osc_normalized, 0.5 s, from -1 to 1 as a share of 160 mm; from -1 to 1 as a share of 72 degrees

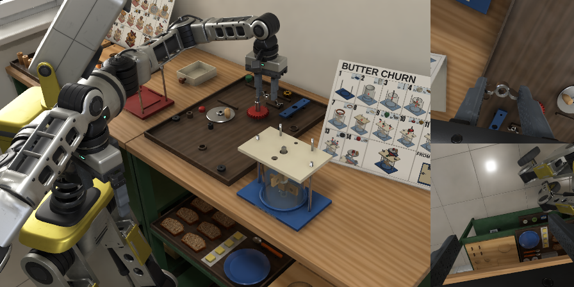R 249 -198 332, 0 0 -100, -91 41 0, 110. L 385 448 210, 0 1 -100, -97 25 0, 39. Base. Camera 756 -806 970, -33 75 -58, 93 35 -7

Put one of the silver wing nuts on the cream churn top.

[0.000, 0.000, 0.000, 0.000, 0.000, 0.000, -1.00, 0.040, -0.404, 0.075, -0.001, -0.003, 0.240, 0.40, 0.000, 0.000, 0.000]
